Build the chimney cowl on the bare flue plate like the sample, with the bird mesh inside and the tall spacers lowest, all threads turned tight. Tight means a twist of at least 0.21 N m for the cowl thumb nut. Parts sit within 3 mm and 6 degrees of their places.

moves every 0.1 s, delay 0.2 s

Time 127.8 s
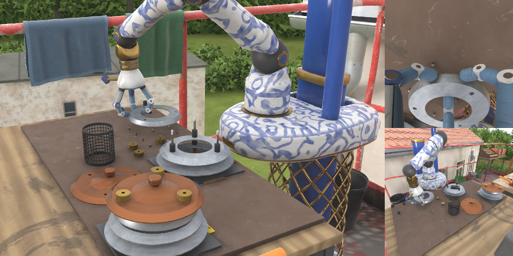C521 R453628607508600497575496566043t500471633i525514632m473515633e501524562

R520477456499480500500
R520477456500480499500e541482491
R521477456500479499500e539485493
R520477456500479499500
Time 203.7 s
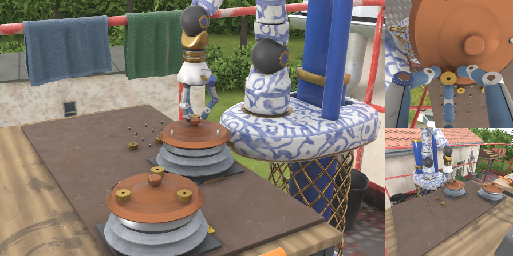C521 R500607549500600500400500493033t500475646i521512647m478512647e549493591

R500500500500442500500
R500500500500442500500
R500500500500442500500
R500500500500442500500
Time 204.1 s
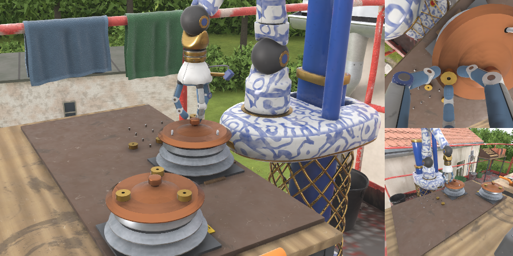C521 R500608549500600500443500418033t500475646i521512647m478512647e549493591

R500500500500442500500
R500500500500442500500
R500500500500443501500
R500500500500442501500
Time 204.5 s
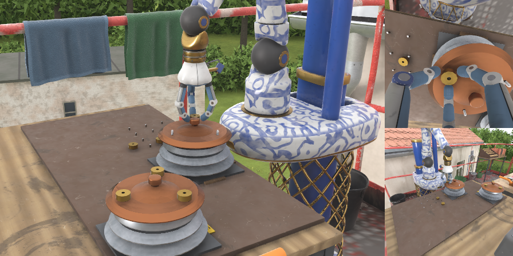C521 R500608549501600500528500404033t500475646i521512647m478512647e549493591

R500500500500442500500
R500501500500442500500
R500501500500442500500t500502500i498499500m503499500
R500500500500442500500t500505500i496498500m505498500
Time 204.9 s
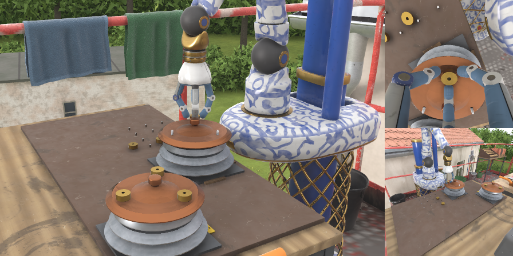C521 R500608549500600500592500461033t500475646i521512647m478512647e549493591

R500500500500446500500i496498500
R500500501500467501500t500505500i496498500m505497500
Rt500505500i500499500m505497500
R500500500500499500500t500502499i497498499m504498498
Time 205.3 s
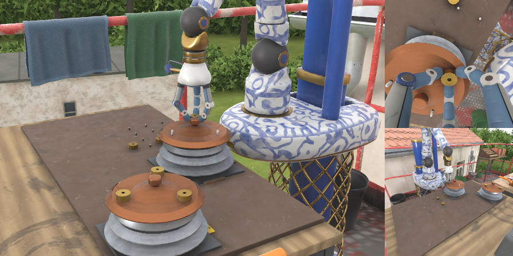C521 R500608549500600500591500541025t500480647i518511647m482510647e548493590

R500500500500504500500t500507496i491495495m511495494
R500500500500525500500t500512494i484491492m516491491
R500500500500547500500t500512494i484491491m517490490
R500499500500556500500t500510495i486494493m514491492
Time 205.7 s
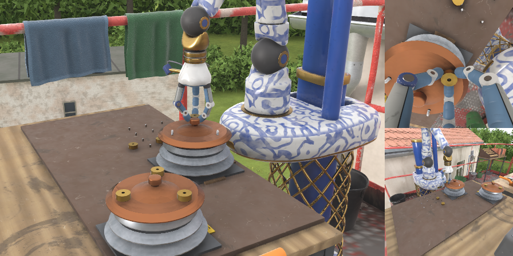C521 R500608549500600500593500537022t500481646i517509646m484510647e549493591

R500499500500558500500t500511495i484494492m515490491
R500499500500558500500
R500499500500558500500
R500499500499558500500m515489491
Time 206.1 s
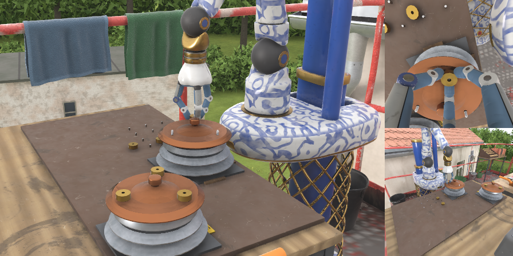C521 R500608549500600500593500464021t500482646i517508646m484510646e548493590

R500499500499558500500
R500499500500558499500
R499499499500558499500
R499499499500558500500i483495492
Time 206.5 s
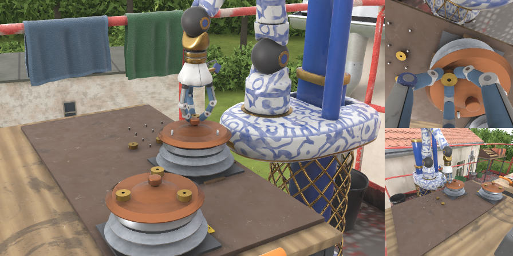C521 R500608550500600500520500402021t500482646i517508646m484510646e549493591

R500499500500558500500
R499499500500558500500
R499499500500558500500
R499499500500558500500
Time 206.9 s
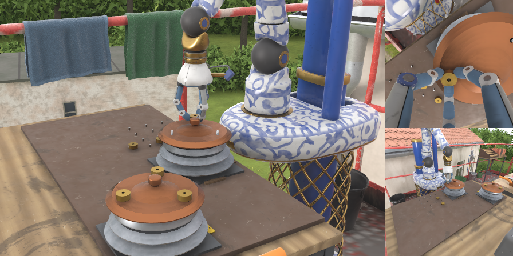C521 R500608549500600500436500423021t500482646i517508646m484509646e548493590

R499499500500558500500
R499499500500558500500
R499499500500558500500
R500499500500558500500
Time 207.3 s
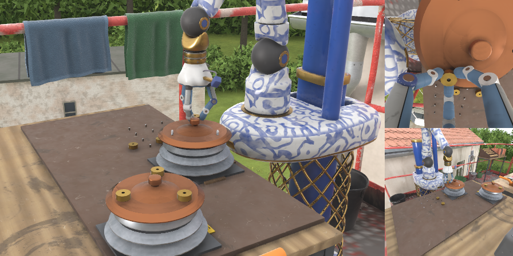C521 R500608549500600500400500501021t500481646i516508646m484509646e548493590

R500499500500559500500t500512494i484496493
R500499501500558500500
R500499501500558500500
R500500500500558500500
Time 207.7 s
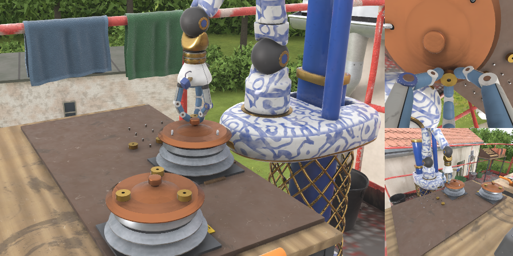C521 R500608549501600500439501579021t500482646i516509646m484509646e548493590

R500500500500558500500
R500499501500558500500
R500499500500554500500
R500499500500533500500
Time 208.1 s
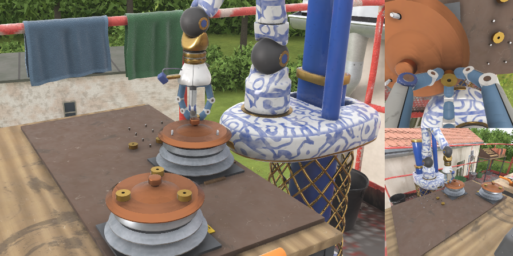C521 R500608549500600499523501597021t500482646i516509646m484509646e548493590

R500499500500512500500
Rt500509496i487497494m513491493
Rt500507497i489498495m511492494
R500499500500499500500t500506498i492498497m508494496
